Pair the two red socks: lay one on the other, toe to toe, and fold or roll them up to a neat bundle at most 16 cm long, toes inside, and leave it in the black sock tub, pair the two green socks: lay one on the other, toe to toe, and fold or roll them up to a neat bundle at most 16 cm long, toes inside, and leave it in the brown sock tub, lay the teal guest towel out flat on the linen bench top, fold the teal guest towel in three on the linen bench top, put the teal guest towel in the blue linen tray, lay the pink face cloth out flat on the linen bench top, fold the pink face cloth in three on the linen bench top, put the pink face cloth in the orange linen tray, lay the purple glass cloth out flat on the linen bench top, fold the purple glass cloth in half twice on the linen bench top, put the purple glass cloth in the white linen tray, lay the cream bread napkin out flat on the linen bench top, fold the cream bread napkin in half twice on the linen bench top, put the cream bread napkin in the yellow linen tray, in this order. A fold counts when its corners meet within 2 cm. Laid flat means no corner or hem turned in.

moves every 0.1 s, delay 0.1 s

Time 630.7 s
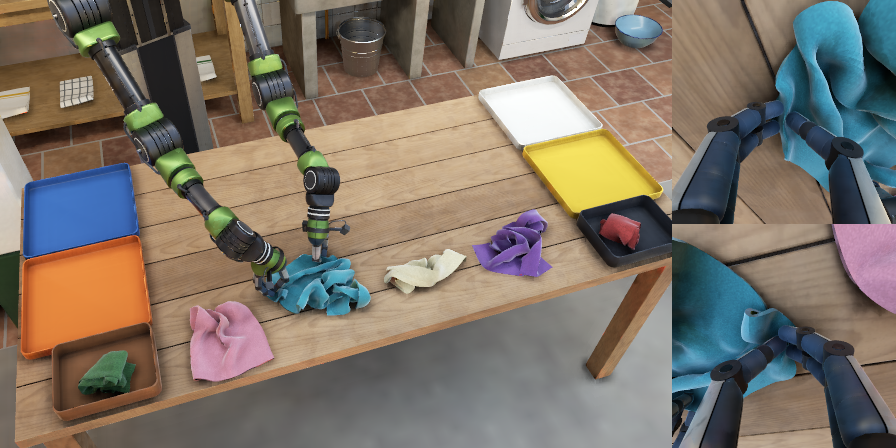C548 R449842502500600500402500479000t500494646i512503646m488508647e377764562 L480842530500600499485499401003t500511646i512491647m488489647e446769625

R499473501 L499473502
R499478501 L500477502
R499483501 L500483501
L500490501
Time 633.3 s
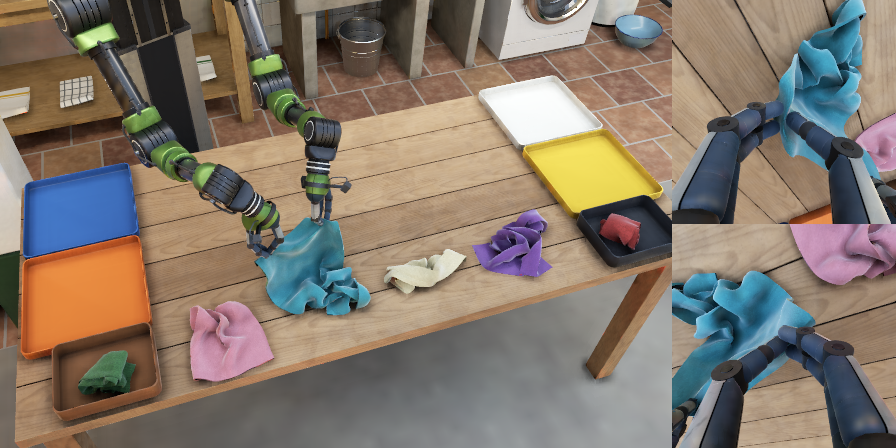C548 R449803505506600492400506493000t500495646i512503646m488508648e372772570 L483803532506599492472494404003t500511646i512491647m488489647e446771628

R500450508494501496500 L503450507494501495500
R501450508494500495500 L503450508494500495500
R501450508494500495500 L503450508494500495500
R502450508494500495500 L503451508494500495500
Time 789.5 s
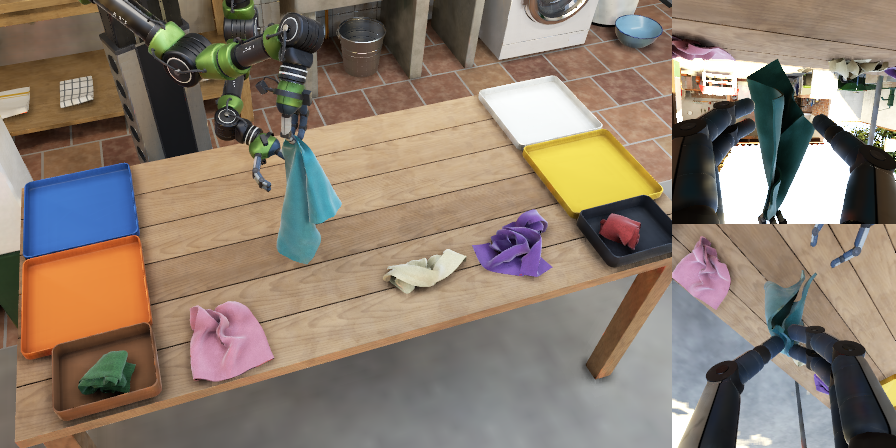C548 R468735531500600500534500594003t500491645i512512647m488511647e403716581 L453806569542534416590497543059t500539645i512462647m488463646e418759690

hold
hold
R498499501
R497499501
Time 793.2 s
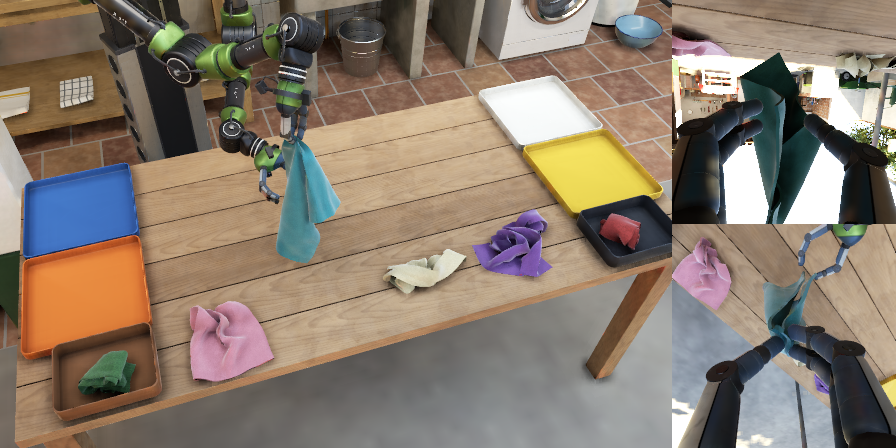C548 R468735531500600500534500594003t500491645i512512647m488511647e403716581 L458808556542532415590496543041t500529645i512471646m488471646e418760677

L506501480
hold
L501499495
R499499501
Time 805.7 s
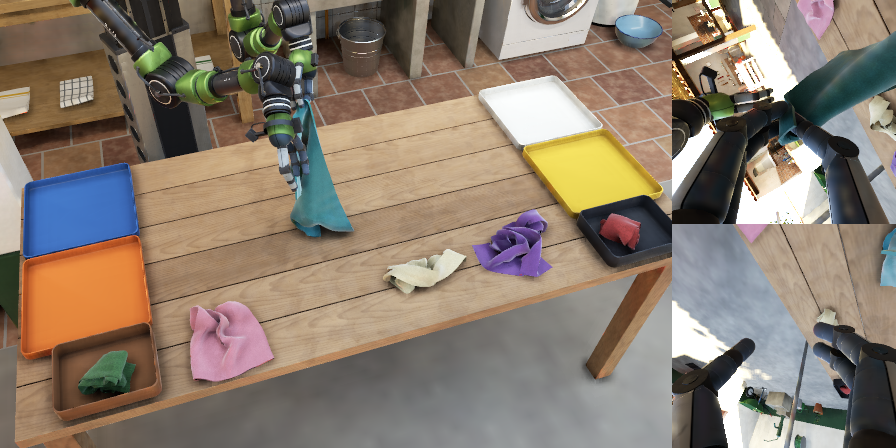C548 R470745508526591467516530594060t500461645i512538646m488537647e389733582 L470740569494540409549581532000t500508646i512496648m488494648e427758669

hold
hold
hold
hold
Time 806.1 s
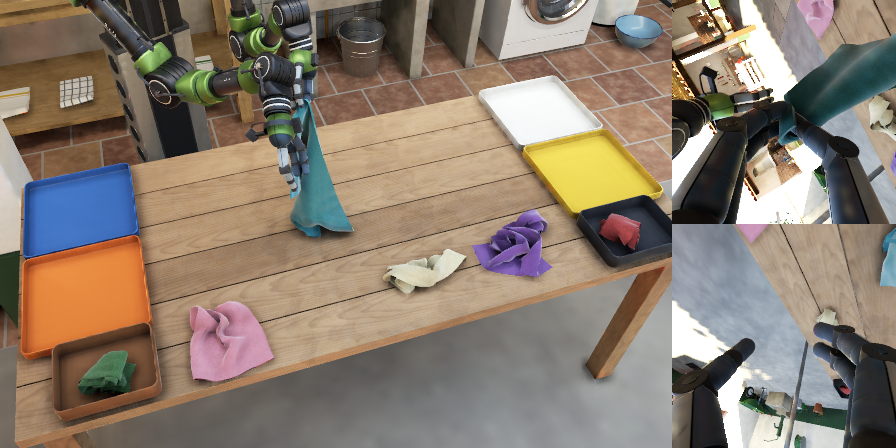C548 R470745508526591467516530594060t500461645i512538646m488537647e389733582 L470740569494540409549581532000t500508646i512496648m488494648e427758669

hold
hold
hold
hold
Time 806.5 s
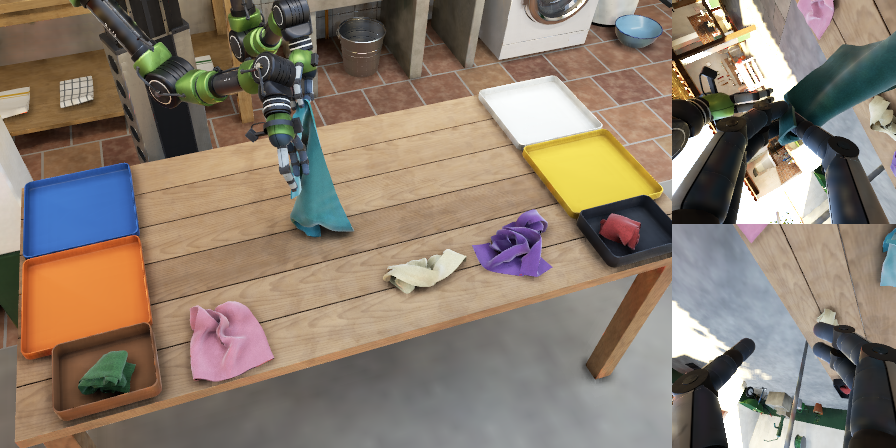C548 R470745508526591467516530594060t500461645i512538646m488537647e389733582 L470740569494540409549581532000t500508646i512496648m488494648e427758669

hold
hold
hold
hold
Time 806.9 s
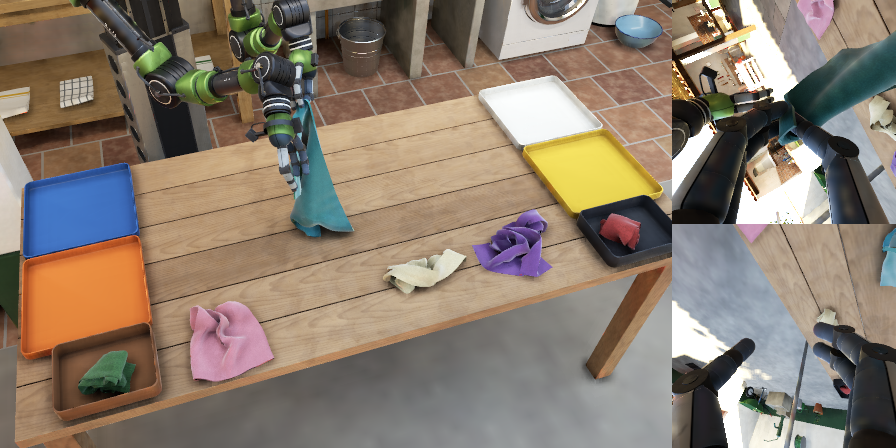C548 R470745508526591467516530594060t500461645i512538646m488537647e389733582 L470740569494540409549581532000t500508646i512496648m488494648e427758669

hold
hold
hold
hold
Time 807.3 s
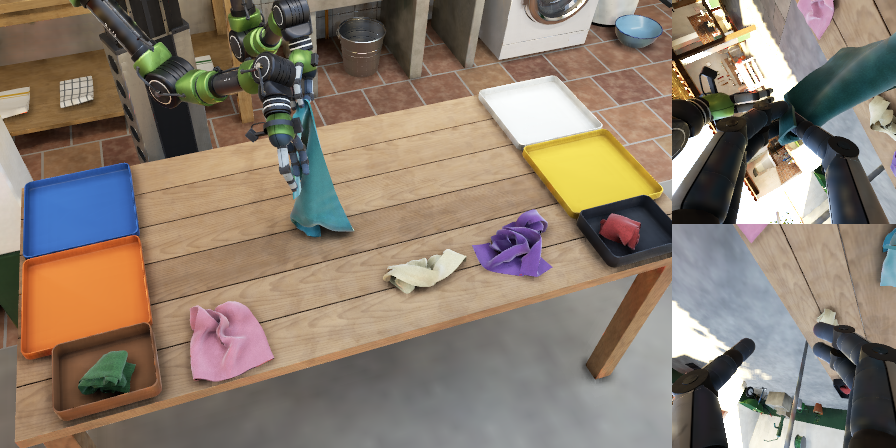C548 R470745508526591467516530594060t500461645i512538646m488537647e389733582 L470740569494540409549581532000t500508646i512496648m488494648e427758669

hold
hold
hold
hold
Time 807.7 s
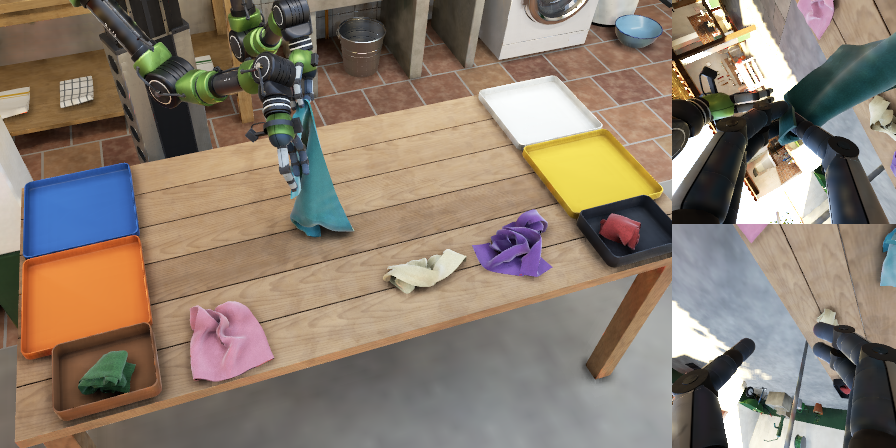C548 R470745508526591467516530594060t500461645i512538646m488537647e389733582 L470740569494540409549581532000t500508646i512496648m488494648e427758669

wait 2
L499498501
R499494501e500493499 L499494501e501494499
R499486501e500485499 L499486500e501485499
R499477501e501477499 L499477500e501477498
R498472501e501472499 L499472501e501473498
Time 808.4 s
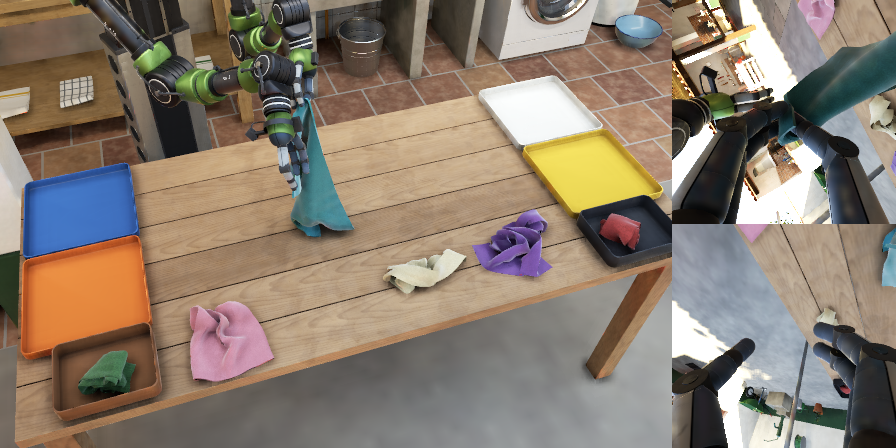C548 R471743508526591467516530594060t500461645i512538646m488537647e389731582 L470738569494540409549581532000t500508646i512496648m488494648e427757669

R498472501e500471499 L498472501e500472499
R498477501e500476499 L498477501e500477500
hold
hold
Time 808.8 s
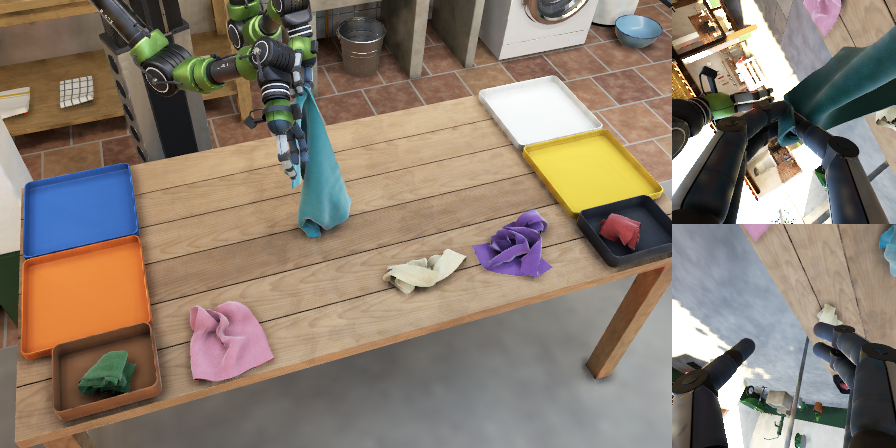C548 R470735508526591467516530594060t500461645i512538646m488537647e389723582 L470730569494540408549581532000t500508646i512496648m488494648e427748669

hold
hold
hold
hold
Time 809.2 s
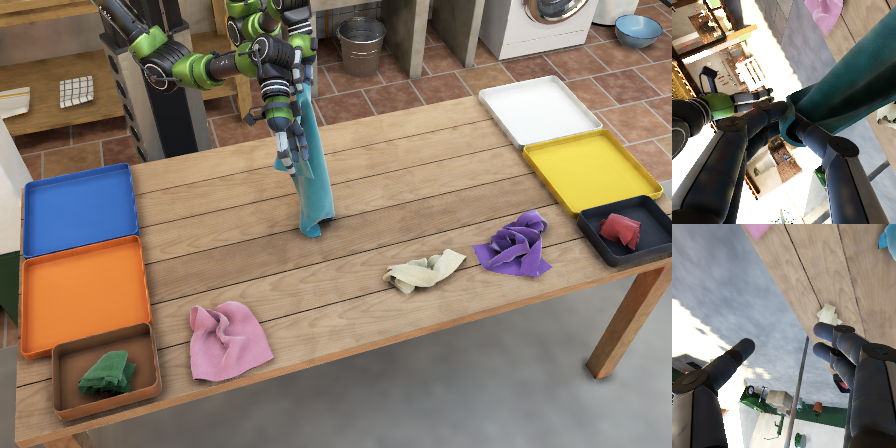C548 R470734508526591467516530594060t500461645i512538646m488537647e389722582 L470729569494540409549581532000t500508646i512496648m488494648e427747669

hold
hold
hold
hold
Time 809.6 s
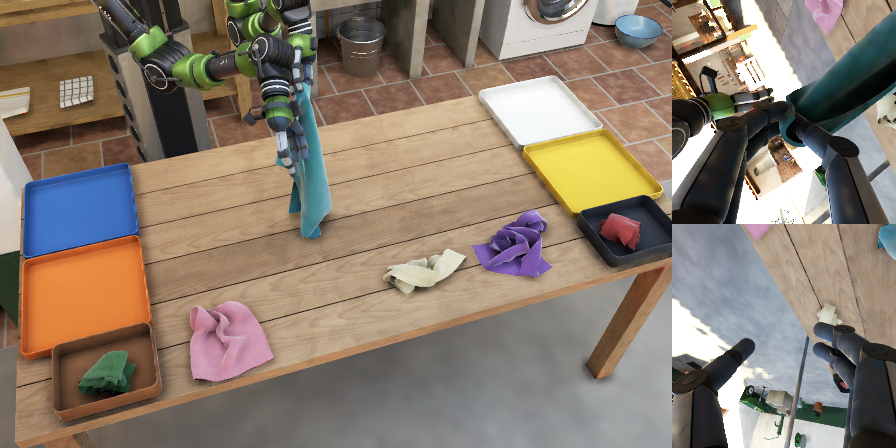C548 R470734508526591467516530594060t500461645i512538646m488537647e389722582 L470729569494540408549581532000t500508646i512496648m488494648e427747669

R499499500
hold
hold
hold
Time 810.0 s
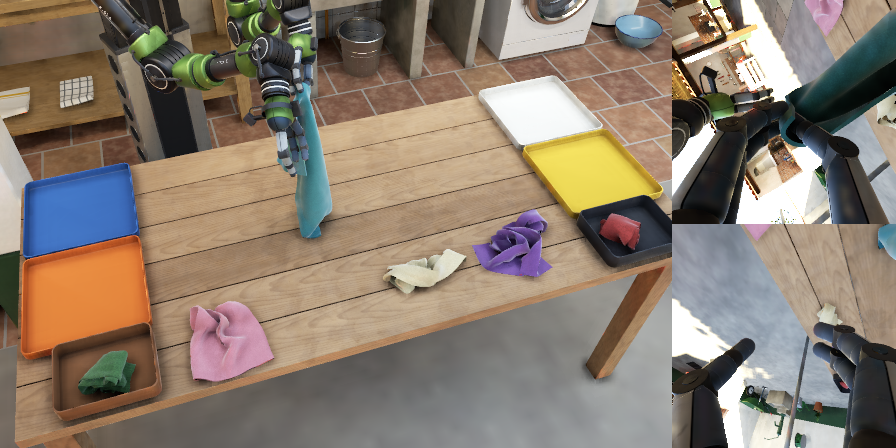C548 R471734508526591467516530594060t500461645i512538646m488537647e389721582 L470729569494540409549581532000t500508646i512496648m488494648e427747669

hold
hold
hold
hold
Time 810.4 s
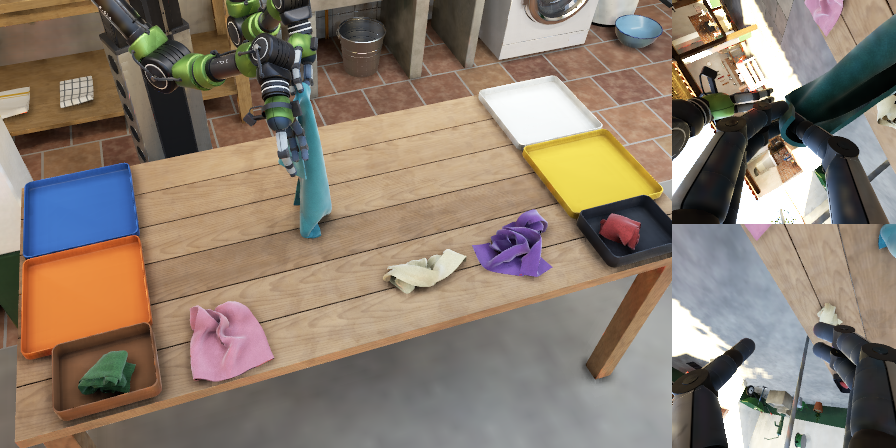C548 R470734508526591467516530594060t500461645i512538646m488537647e389721582 L470729569494540409549581532000t500508647i512496648m488494648e427747669

hold
hold
hold
hold
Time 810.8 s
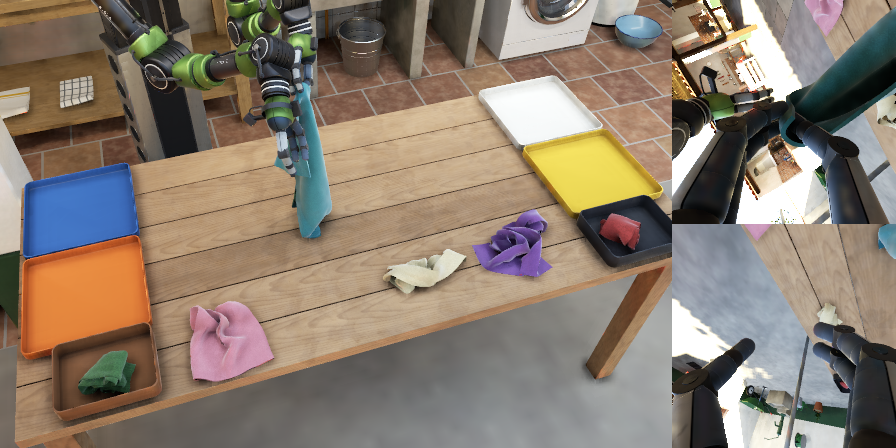C548 R471734508526591467516530594060t500461645i512538646m488537647e389721582 L470729569494540409549581532000t500508647i512496648m488494648e427747669

hold
hold
hold
hold
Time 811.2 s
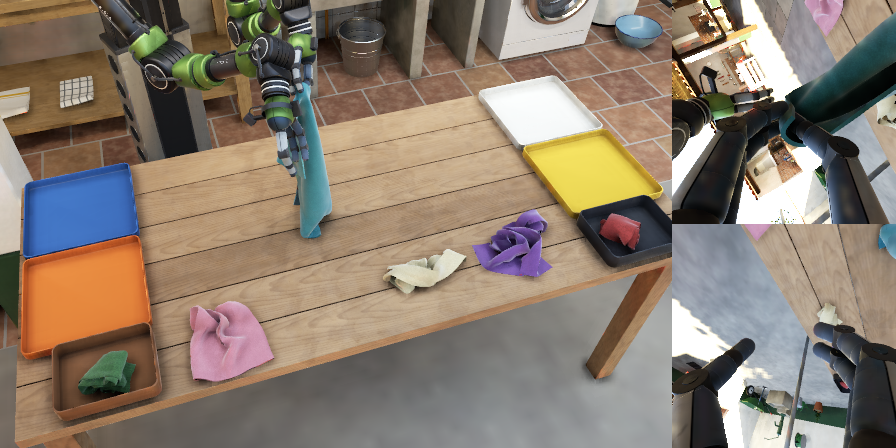C548 R471734508526591467516530594060t500461645i512538646m488537647e389721582 L470729569494540409549581532000t500508647i512496648m488494648e427747669

hold
hold
hold
hold
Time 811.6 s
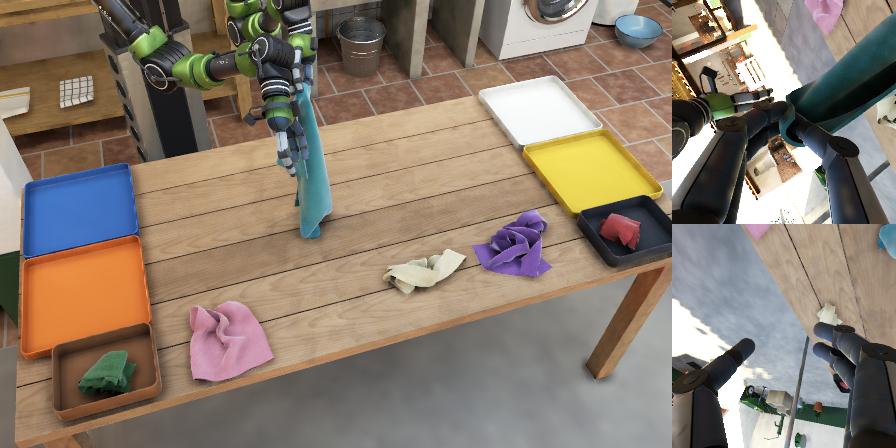C548 R471734508526591467516530594060t500461645i512538646m488537647e389721582 L470729569494540409549581532000t500508647i512496648m488494648e427747669

hold
hold
hold
hold
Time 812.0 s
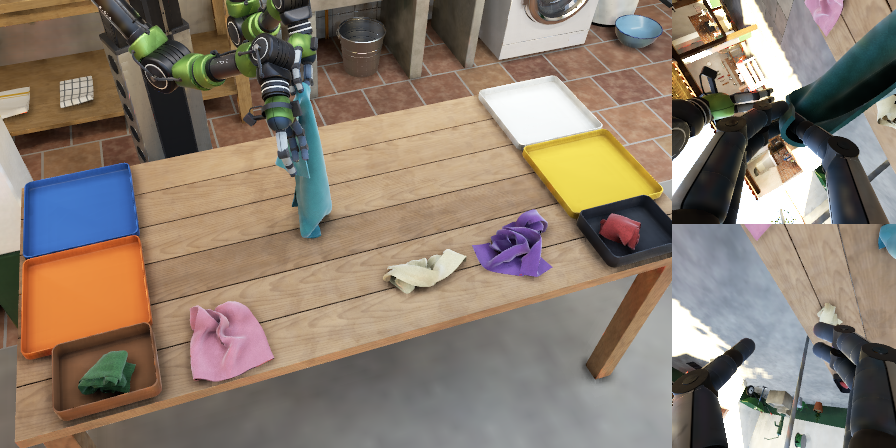C548 R471734508526591467516530594060t500461645i512538646m488537647e389721582 L470729569494540409549581532000t500508647i512496648m488494648e427747669

hold
hold
hold
hold
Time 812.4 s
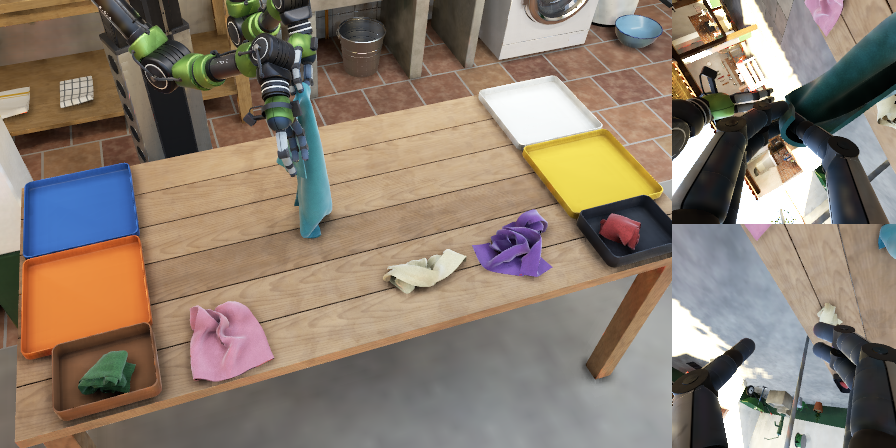C548 R471734508526591467516530594060t500461645i512538646m488537647e389721582 L470729569494540409549581532000t500508647i512496648m488494648e427747669

hold
hold
hold
hold
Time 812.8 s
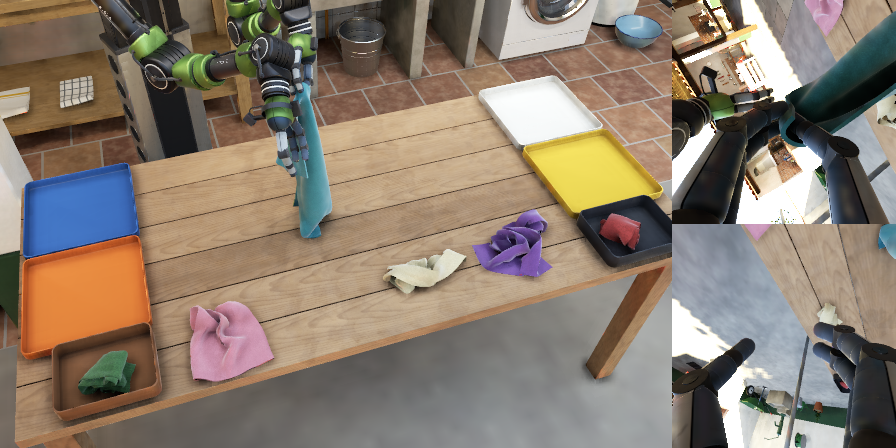C548 R471734508526591467516530594060t500461645i512538646m488537647e389721582 L470729569494540409549581532000t500508647i512496648m488494648e427747669

hold
hold
hold
hold
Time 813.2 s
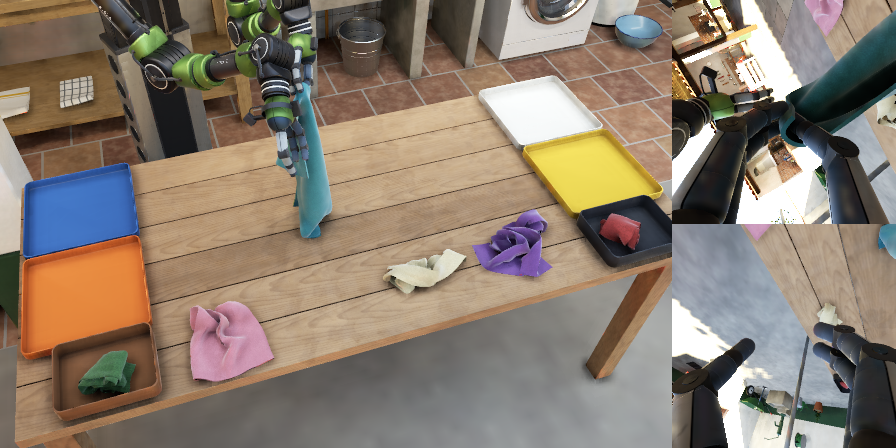C548 R471734508526591467516530594060t500461645i512538646m488537647e389721582 L470729569494540409549581532000t500508647i512496648m488494648e427747669

hold
hold
hold
R488503501500501498500 L499499500
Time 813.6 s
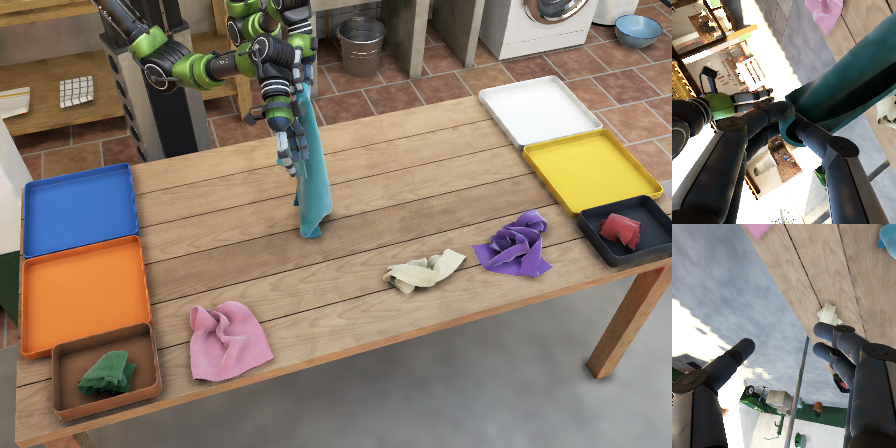C548 R471734508526591467516530594060t500461645i512538646m488537647e389721582 L470729569494540409549581532000t500508647i512496648m488494648e427747669

R477508501499502496500 L499499499
R461516501499503493500 L499498498
R450521502498504491500 L499498497
R443525505498504490500 L499497496
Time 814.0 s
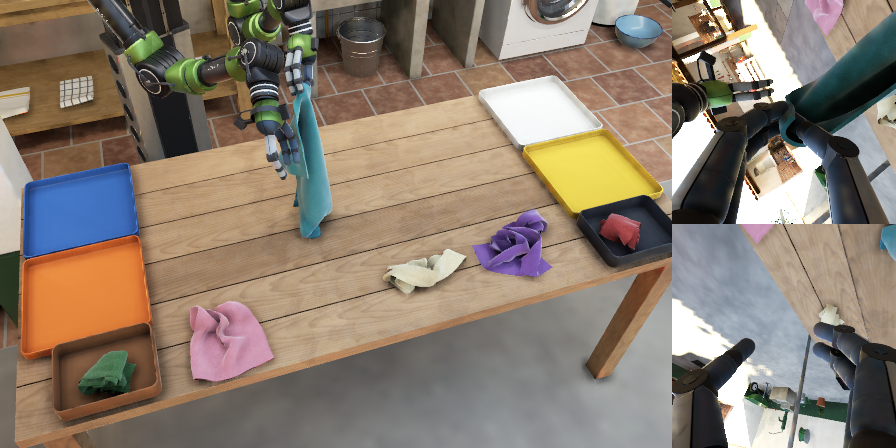C548 R463737508530589465519530593060t500461645i512538646m488537647e384726584 L470729568494540409549581532000t500508647i512496648m488494648e427747669

R440527508498505489500 L499497495
R440530512498505488500 L500497495
R442532515498506487500 L501498494
R447534522497507486500 L501498493
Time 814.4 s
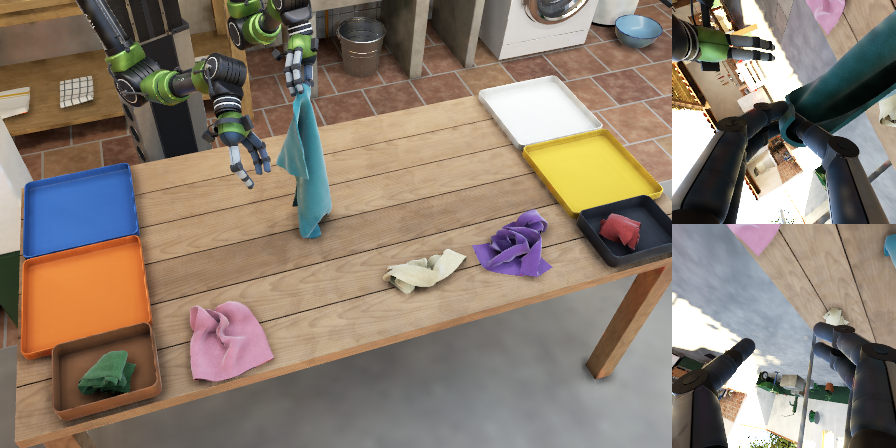C548 R445746510539584462528529592060t500461645i512538646m488537647e366739591 L470728566494540409549581532000t500508647i512496648m488494648e428747668

R453535528497507485500 L501497492
R461537536497506484500 L500497492
R469538542498504482500 L501497491
R477539547498502481500 L501497490
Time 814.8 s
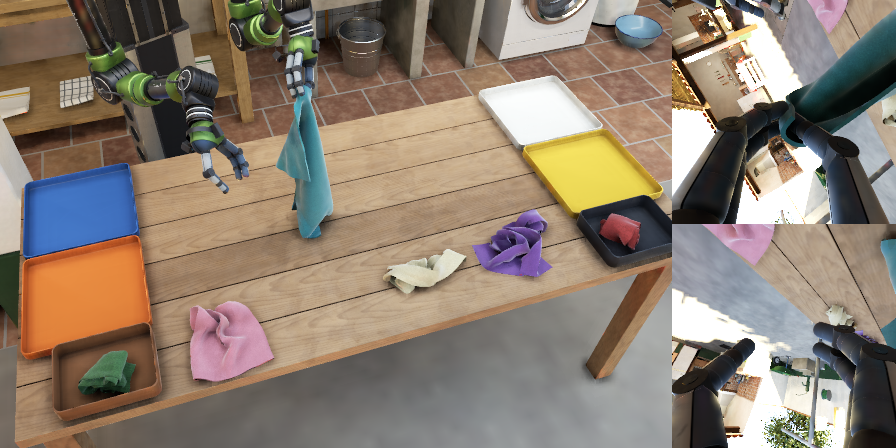C548 R431757519549575456539525588060t500461645i512538646m488537647e345747604 L471727564494540409550581532000t500508647i512496648m488494648e429746665

R483538551498501480500 L501497490
R490537554498500480500 L501497490
R495536556498500480500 L501497490
R501534557499499481500 L501498490
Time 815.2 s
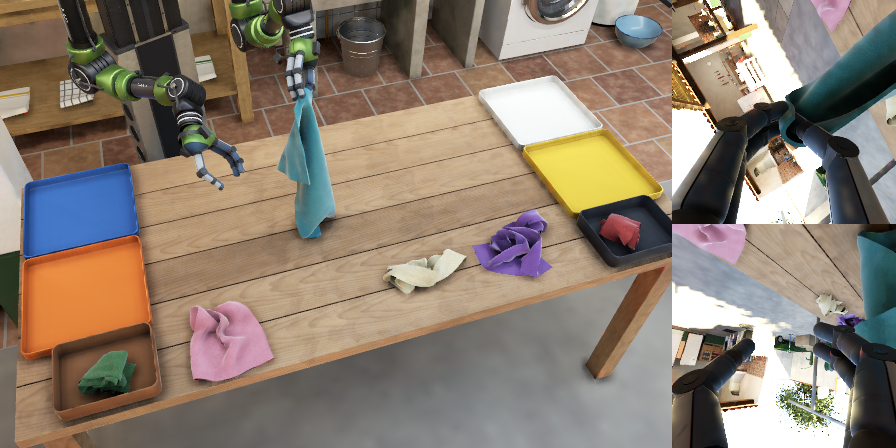C548 R426769535564562454545518587060t500461645i512538646m488537647e326748617 L471727560494540409550581532000t500508647i512496648m488494648e431745662

R505532557499499482500 L500498490
R510530557499499483500 L500498490
R514528556499499484500 L500498490
R517525553499499485500 L501499491
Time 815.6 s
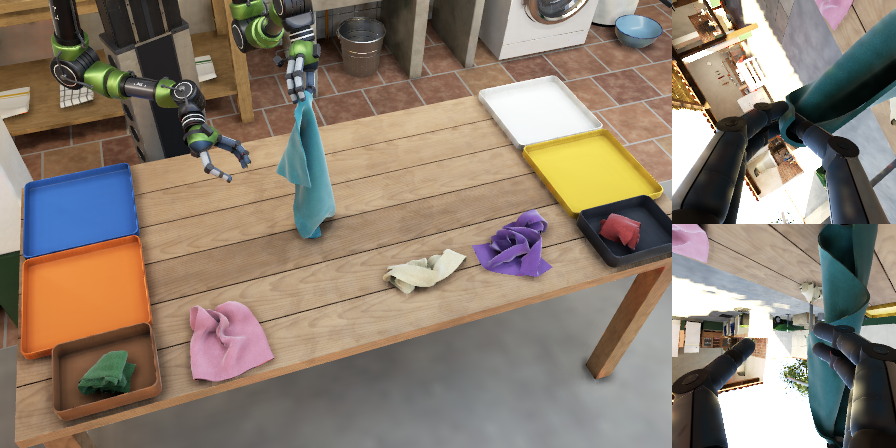C548 R428779553574548453548510587060t500461645i512538646m488537647e313746621 L472726557494540409549581532000t500508647i512496648m488494648e432744660

R517522548499499487500 L501499492
R515517540499499490500 L501499494
R513512531499500492500 L501498496
R508507520
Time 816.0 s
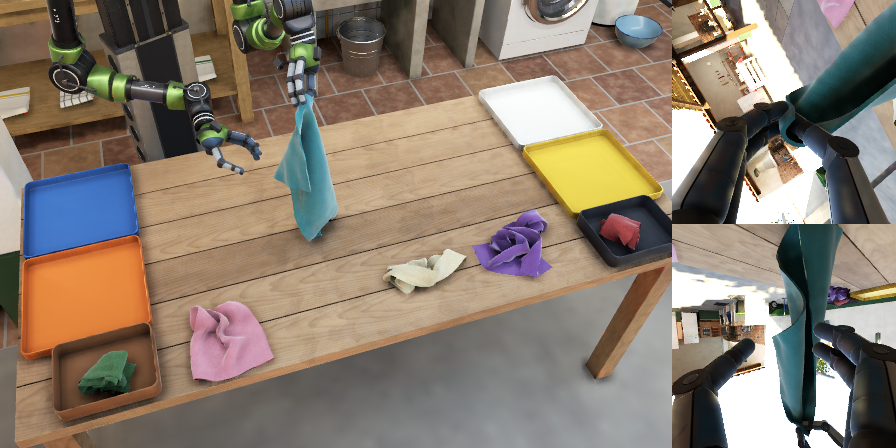C548 R433786567580537453549505587060t500461645i512538646m488537647e313746616 L472726554494540409549581532000t500508647i512496648m488494648e433744657

hold
hold
hold
hold
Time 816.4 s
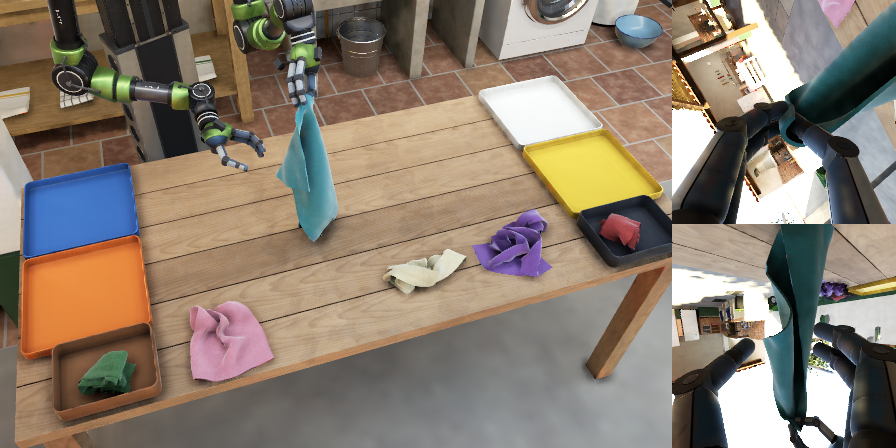C548 R435788571581534453549503587060t500461645i512538646m488537647e314747615 L472726553494540409549581532000t500508647i512496648m488494648e433743657

hold
hold
R500500501
R501500501
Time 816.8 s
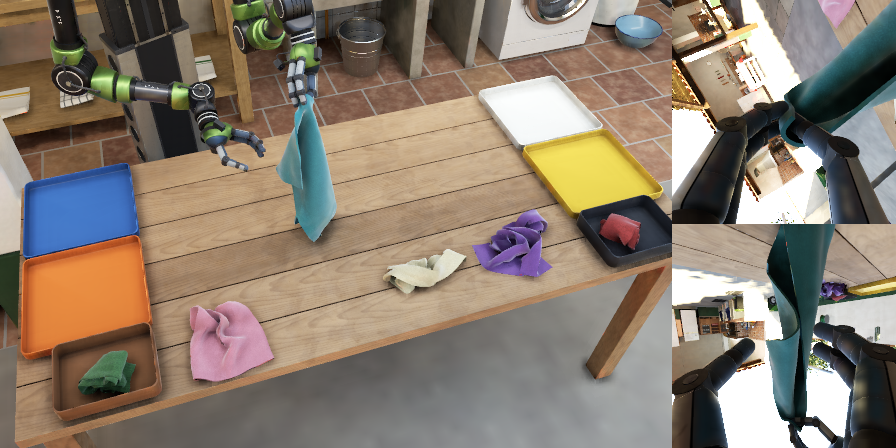C548 R435788571581534453549503587060t500461645i512538646m488537647e314747615 L472726553494540409549581532000t500508647i512496648m488494648e433743657

hold
hold
hold
hold
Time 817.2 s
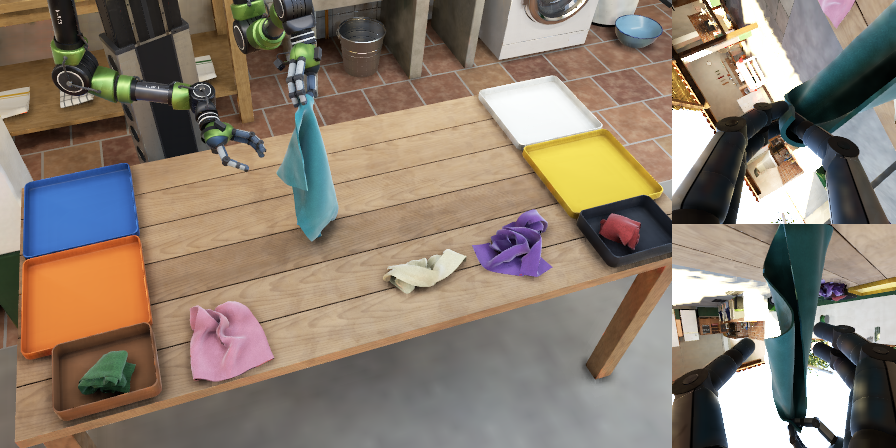C548 R435788571581534453549503587060t500461645i512538646m488537647e315747615 L472726553494540409549581532000t500508647i512496648m488494648e433743657

hold
hold
hold
hold
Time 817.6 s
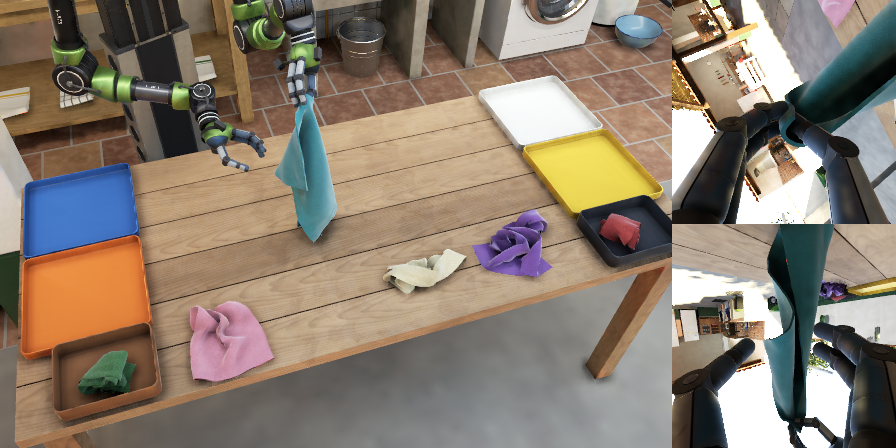C548 R435788571581534453549503587060t500461645i512538646m488537647e315747615 L472726553494540409549581532000t500508647i512496648m488494648e433743657

hold
hold
hold
hold
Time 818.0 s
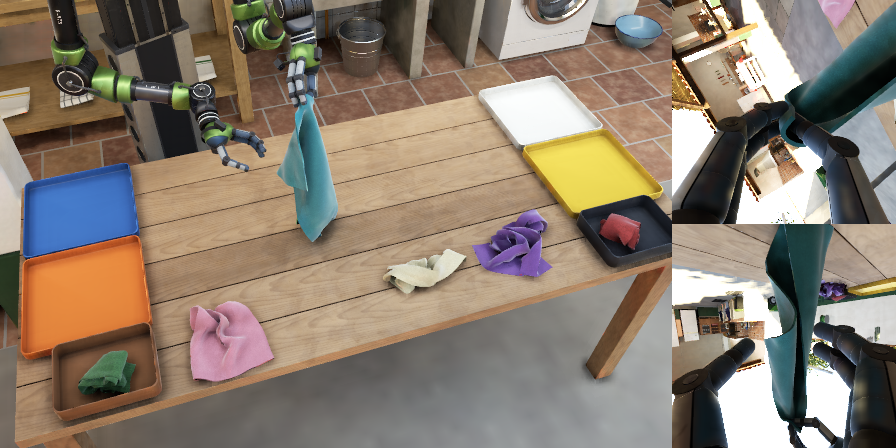C548 R435788571581534453549503587060t500461645i512538646m488537647e315747615 L472726553494540409549581532000t500508647i512496648m488494648e433743657

hold
hold
hold
hold
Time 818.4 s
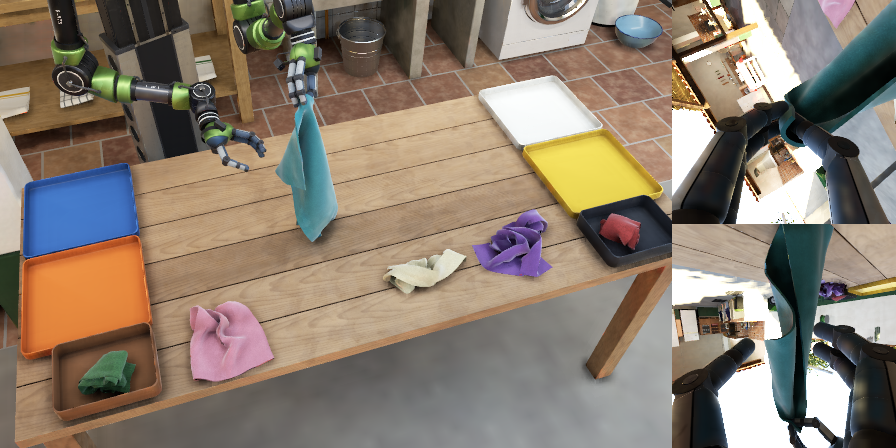C548 R435788571581534453549503587060t500461645i512538646m488537647e315747615 L472726553494540409549581532000t500508647i512496648m488494648e433743657

hold
hold
hold
hold
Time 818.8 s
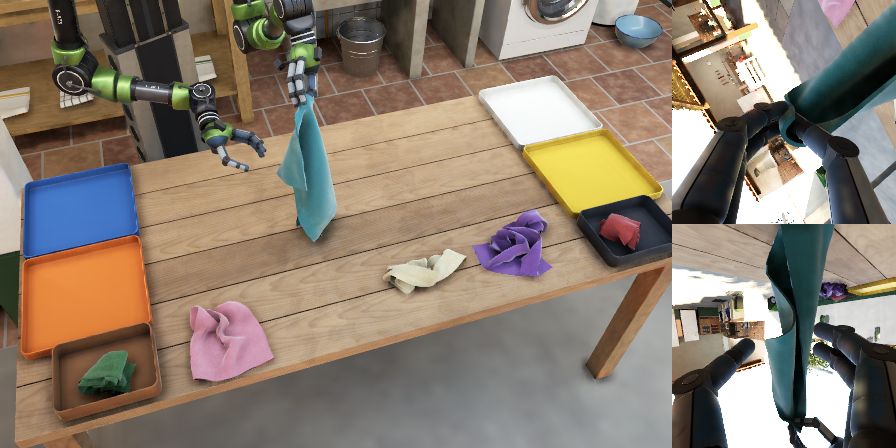C548 R435788571581534453549503587060t500461645i512538646m488537647e315747615 L472726553494540409549581532000t500508647i512496648m488494648e433743657

hold
hold
hold
hold
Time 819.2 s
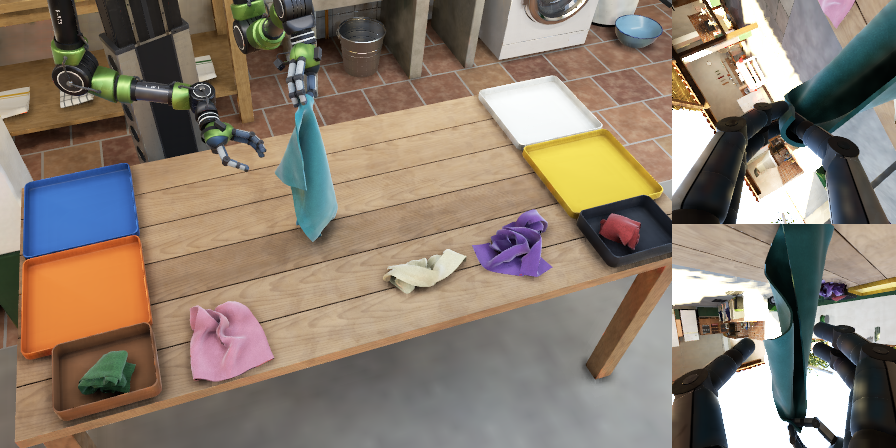C548 R435788571581534453549503587060t500461645i512538646m488537647e315747615 L472726553494540409549581532000t500508647i512496648m488494648e433743657

hold
hold
hold
hold
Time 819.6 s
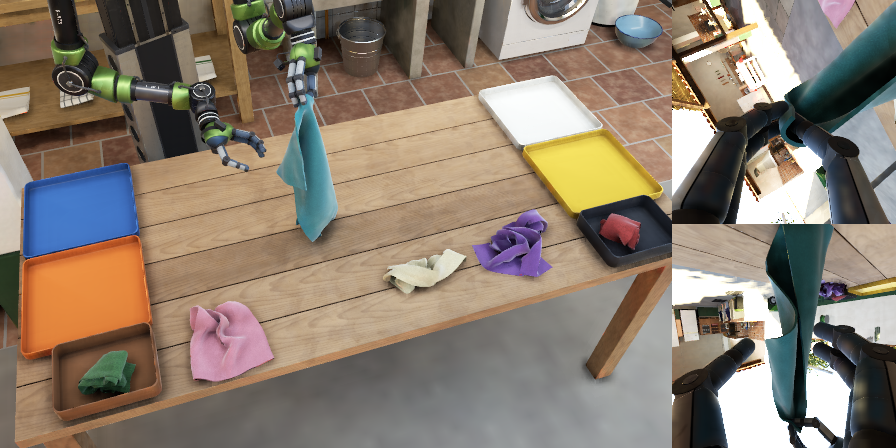C548 R435788571581534453549503587060t500461645i512538646m488537647e315747615 L472726553494540409549581532000t500508647i512496648m488494648e433743657

hold
hold
hold
hold
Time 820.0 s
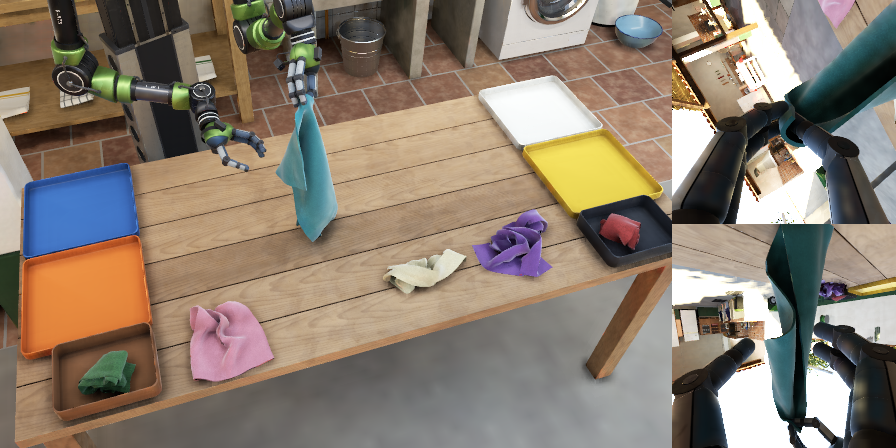C548 R435788571581534453549503587060t500461645i512538646m488537647e315747615 L472726553494540409549581532000t500508647i512496648m488494648e433743657

hold
hold
R495497501500498499500 L496495503500501499500
R491494500499497498500 L493491505500504499500
R484492495499492497500 L492491503500507499500
